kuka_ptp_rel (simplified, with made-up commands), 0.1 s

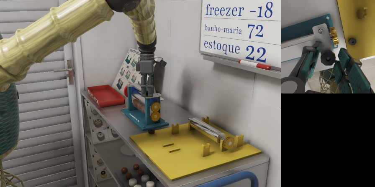R joints 128 34 47 106 117 66 92, 725 -149 176, 0 -1 -100, -62 -79 0, 37. Torso joints 695. Base. Camera 88 -1170 546, 48 82 -30, 86 -51 -2

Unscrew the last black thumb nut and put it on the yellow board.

PTP_REL {A1 1.16, A2 -1.08, A3 -1.80, A4 -0.02, A5 1.37, A6 -1.33, A7 11.01}
